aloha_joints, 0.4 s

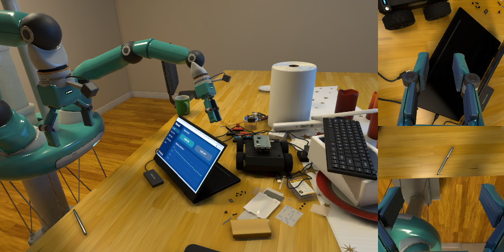R joints 0 30 67 -20 84 2, 544 -294 297, 0 0 -100, 0 -100 0, 96. L joints -1 62 41 2 52 -8, 755 145 172, 42 -34 -84, -13 -94 32, 32. Torso joints 505. Camera 1025 -678 557, -38 82 -43, 92 38 -8
[-0.012, 1.075, 0.723, 0.032, 0.913, -0.134, 0.34, 0.008, 0.515, 1.175, -0.348, 1.457, 0.033, 1.00, 0.505]

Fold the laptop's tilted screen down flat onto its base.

[-0.153, 0.934, 0.942, -0.307, 0.899, 0.421, 0.34, 0.037, 0.517, 1.153, -0.351, 1.465, -0.001, 1.00, 0.505]
